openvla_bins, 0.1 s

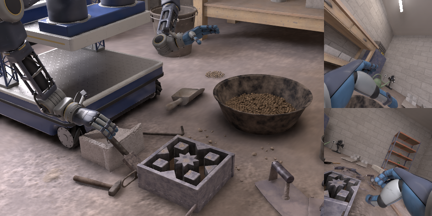R -157 71 1234, 73 63 26, 44 -15 -88, 39, tips 13 14 104, 18 65 105, 3 66 105, -10 67 102. L 184 -295 1627, 60 30 -74, -70 65 -30, 81, tips 13 10 103, 18 -89 104, 3 -89 105, -11 -90 102. Camera 830, -4 -89 -45

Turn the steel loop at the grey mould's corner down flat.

134 139 129 121 121 137 125 128 128 128 128 128 128 128 128 128 128 128 128 128 128 128 128 128 128 255 128 128 128 128 128 128 128 128 128 128 128 128
